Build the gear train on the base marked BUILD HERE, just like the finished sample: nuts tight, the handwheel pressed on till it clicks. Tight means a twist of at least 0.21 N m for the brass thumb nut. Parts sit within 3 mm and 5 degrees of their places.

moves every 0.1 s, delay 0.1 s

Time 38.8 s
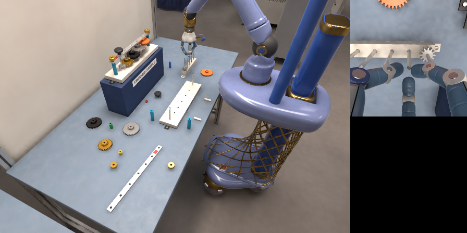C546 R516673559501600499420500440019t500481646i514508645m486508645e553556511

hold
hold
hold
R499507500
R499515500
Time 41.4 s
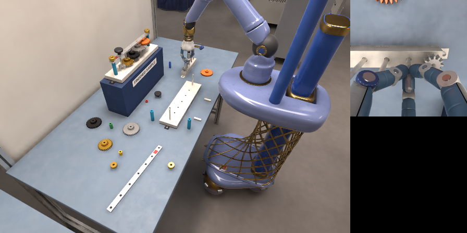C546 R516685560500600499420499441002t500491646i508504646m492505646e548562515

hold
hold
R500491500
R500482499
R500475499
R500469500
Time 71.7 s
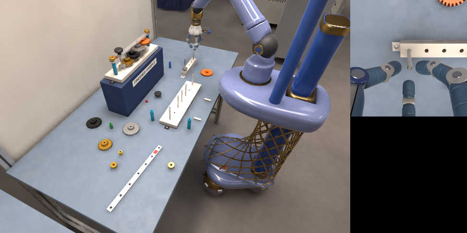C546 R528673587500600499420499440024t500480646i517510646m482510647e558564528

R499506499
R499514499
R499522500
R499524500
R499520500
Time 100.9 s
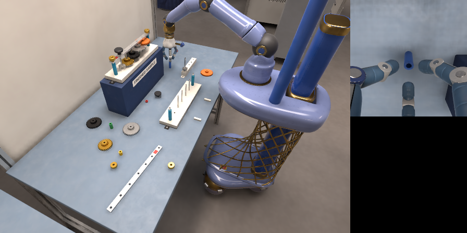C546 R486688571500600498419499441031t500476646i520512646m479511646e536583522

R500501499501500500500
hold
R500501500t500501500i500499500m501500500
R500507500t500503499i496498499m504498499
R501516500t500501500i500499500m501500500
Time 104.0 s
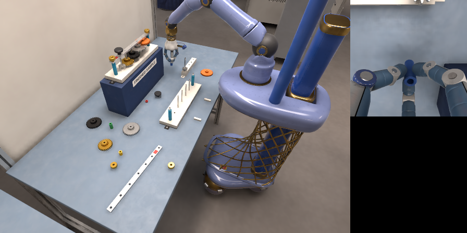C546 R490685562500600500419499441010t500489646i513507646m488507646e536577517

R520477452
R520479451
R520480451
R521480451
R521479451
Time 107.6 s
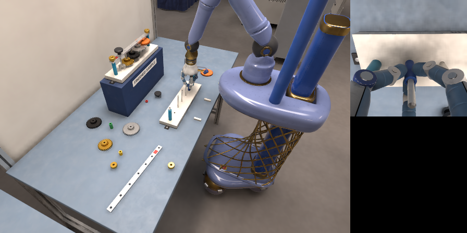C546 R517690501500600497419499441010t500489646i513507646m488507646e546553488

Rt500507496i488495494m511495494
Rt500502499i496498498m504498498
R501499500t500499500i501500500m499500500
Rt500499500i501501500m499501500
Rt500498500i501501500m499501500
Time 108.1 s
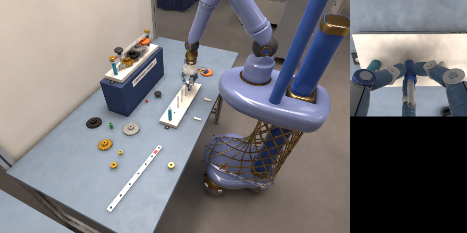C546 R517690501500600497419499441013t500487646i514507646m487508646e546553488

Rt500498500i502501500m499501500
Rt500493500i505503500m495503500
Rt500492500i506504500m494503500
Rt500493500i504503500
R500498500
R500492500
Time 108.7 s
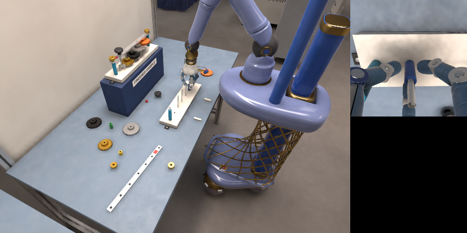C546 R517690501500600497419499441028t500479646i520511646m481511646e546553488

R500484499
R500472500
R500463500
R499462499
R496465496
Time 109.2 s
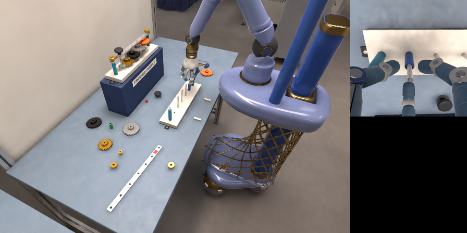C546 R517679501500600497419498441030t500477646i520512646m480512646e555546485

R489474488501499500500
R483482482
R482489482501500499500
R487494486
R493498492501500500500
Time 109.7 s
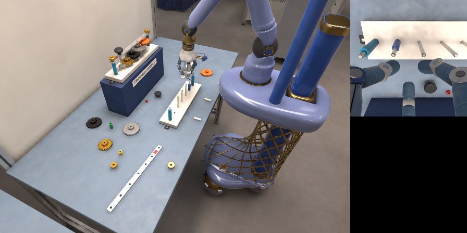C546 R511666494500600499420499441030t500477646i520512646m480512646e563542480

hold
hold
hold
B501502500
B501506500
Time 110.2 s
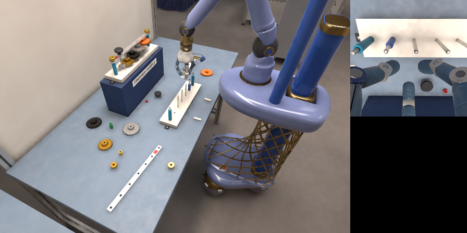C546 R510665492500600500420500441030t500477646i520512646m480512646e562542478

B502512500
R500500499 B503519500
B504526500
B504531500
B505536500
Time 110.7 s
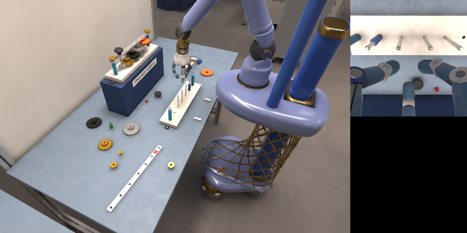C546 R504665484500600500420500441030t500477646i520512646m480512646e557542472

B506542500
B507547500
B508550500
B508552500
B508554500
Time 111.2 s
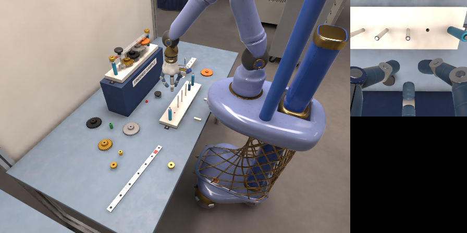C546 R490665464500600500420500441030t500477646i520512646m480512646e544542453

B508556501
B508557501
B508556500
B508554500
B508552500
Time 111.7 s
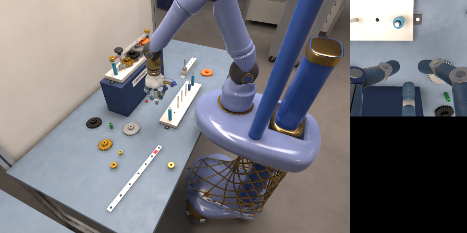C546 R472665439500600500420500441030t500477646i520512646m480512646e526542427

B507550500
B507547500
B506542500
B505536500
B505531500
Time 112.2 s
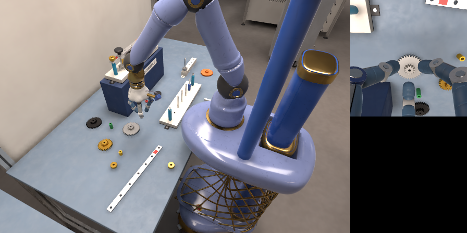C546 R458665418500600500420500440030t500477646i520512646m480512646e511542406

B504525500
B503519500
B502513500
hold
hold
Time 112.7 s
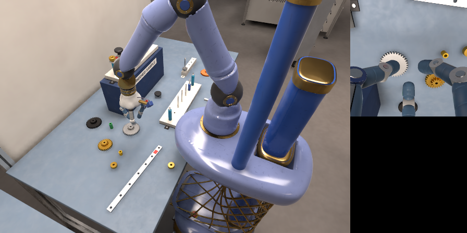C546 R451665409500600500420500441030t500477646i520512646m480512646e504542395

hold
hold
hold
hold
R496506496
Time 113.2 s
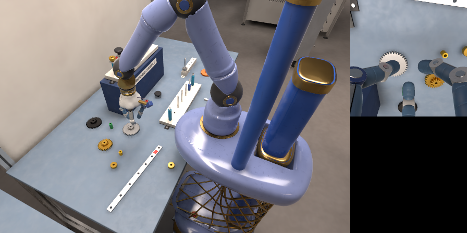C546 R451665409500600500420500441030t500477646i520512646m480512646e504542395

R491513490
R486522484
R482529480
R478534475
R476535473
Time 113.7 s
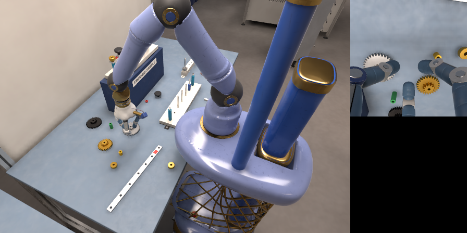C546 R445676401501600500420501441030t500477646i520512646m480512646e495548393

R477533475
R479531478499500501500
R484523483
R490515489
R495507494
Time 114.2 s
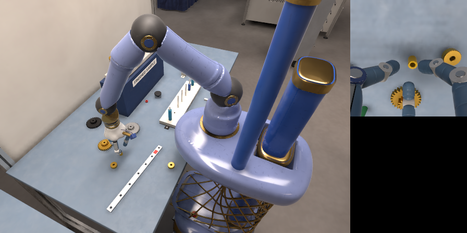C546 R434692390501600500420500441030t500477646i520512646m480512646e480561386

hold
hold
hold
R501508501
R501516501
R501517500
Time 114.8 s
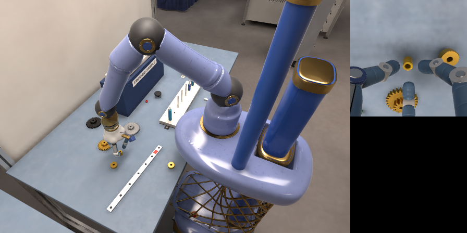C546 R434695389500600499420500440030t500477646i520512646m480512646e477564386

R500513500
R501507500
R500502500
hold
hold
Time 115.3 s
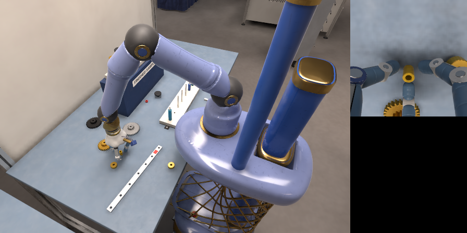C546 R434700389500600499420500440030t500477646i520512646m480512646e474568386

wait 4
Rt500504500i497498500m504498500
hold
Rt500504500m504498500
Rt500504500i497498500m504497500
Rt500504500i497498500m504497500
Rt500504500i497498500m504497500
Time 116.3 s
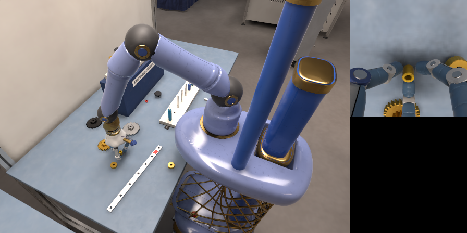C546 R434700389500600499420500440020t500483646i516509646m485509647e474568386

Rt500504500i497498500m504498500
Rt500504500i497498500m504498500
Rt500499500i499499500m501500500
Rt500503498i495498498m505497497
Rt500507496i490495495m510494494
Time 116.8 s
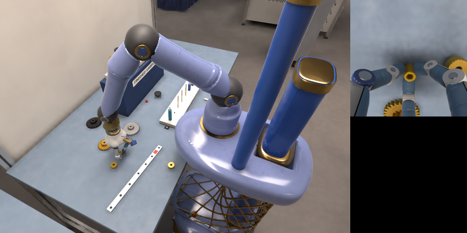C546 R434700389500600499420500440014t500486647i514508647m488507647e474568386

Rt500511494i487493492m514492491
Rt500510495m513493492
R501495500
R501488500t500509496
R507481507
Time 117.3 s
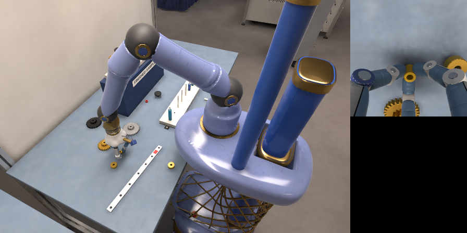C546 R434699389500600499420500440011t500488645i513507646m489506646e475567386

R516478518
R524478529
R530480537
R534483540e522479521
R535486541
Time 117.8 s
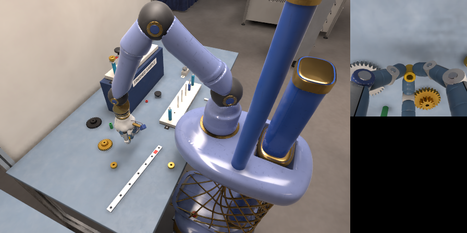C546 R445688403499600499420499440011t500488646i513507645m489506646e484556394

R535487540
R534487541
R534486541
R534486540
R534486540
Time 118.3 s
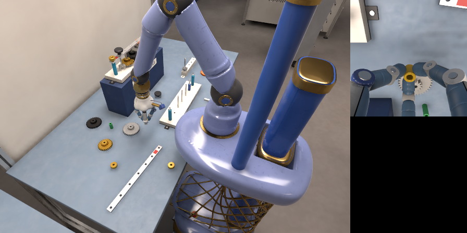C546 R463680425499600499420499440010t500488646i513507645m489506646e497547406

R534486541
R534487541
R535487541
R534487541
R533487541
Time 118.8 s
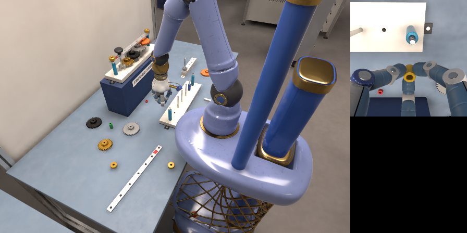C546 R482673447499600499420499440010t500488646i513507645m489506646e511542416

R533487541
R534487540
R533490539
R530495536e505503512
R523501528
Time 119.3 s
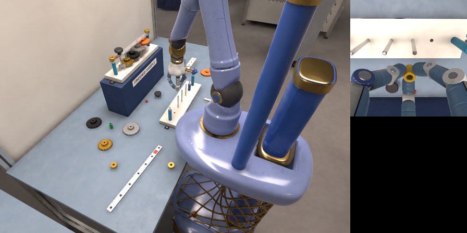C546 R500667469499600499420499440010t500488646i513507645m489506646e521540422

R514508516
R507509507
R502505503
hold
hold
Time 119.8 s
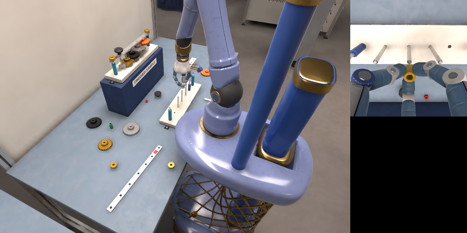C546 R505670475500600499420499440010t500488646i513507645m489506646e520543428

hold
R500507500500501498500
R501514500500500497500
R500515500500500498500
R500511499
R500506499
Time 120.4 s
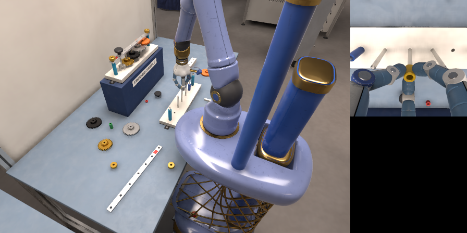C546 R505674476503600499419502441010t500488646i513507645m489506646e517545431

hold
hold
hold
R500506501
R500515501
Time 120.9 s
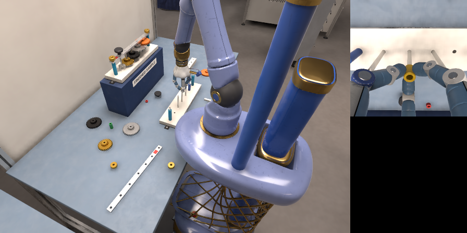C546 R505676475503600499419502441010t500488646i513507645m489506646e517546432

R500523500
R500528499
R500529499
R500527500i487495494m512492493
R500520500
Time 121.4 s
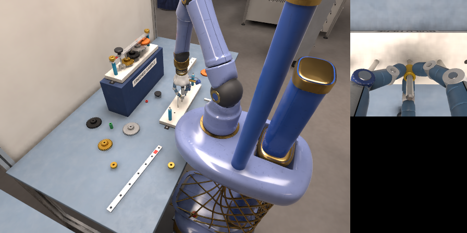C546 R505690475503600499419502441010t500488646i513507645m489506646e513553441

R500512500
R500505500
hold
hold
Rt500507497i491495496m510495495
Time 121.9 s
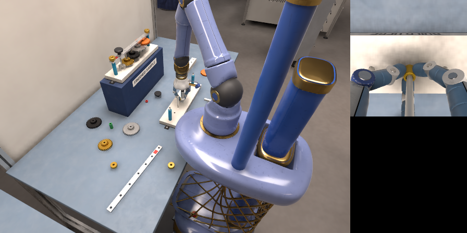C546 R505695475503600499419502441011t500488646i513507646m488505646e511557445

R500499500t500502499i497498499m503498499
Rt500499500i501500500m499500500
Rt500499500i501501500m499500500
Rt500498499i501501499m499501499
Rt500498499i502501499m498501499
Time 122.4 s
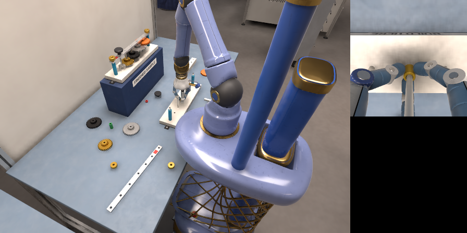C546 R505694475503600499419502441014t500486646i514508646m487506647e511557445

Rt500494500i505503500m494504500
Rt500493501i506504501
R500498500i504502501m495504501
R500491500
R501481500t500499500
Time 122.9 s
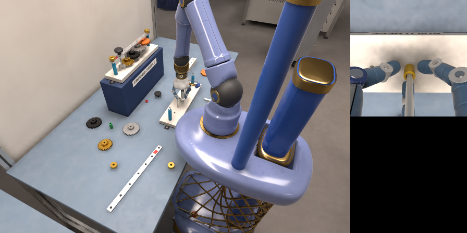C546 R505694475503600499419502441028t500478646i520511646m481510647e511556445

R501467500t500499500
R500457500
R499456499
R497462498
R487476492
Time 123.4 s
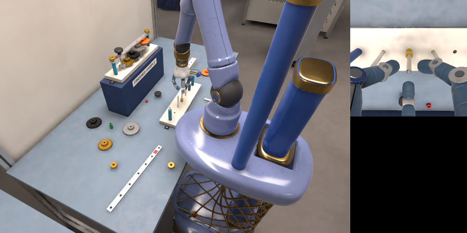C546 R505674475503600500419502441030t500477646i520511646m480511647e517546432

R475489484e492495483
R465500476e484499486
R458506472
R455510470500500501500
R455511469
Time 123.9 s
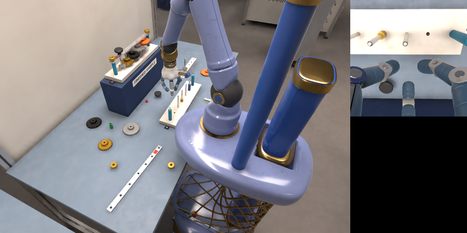C546 R489672464503600500419502441030t500477646i520511646m480511647e513543423

R456512469
R456512470
R456512469
R456512469
R455512470500500502500
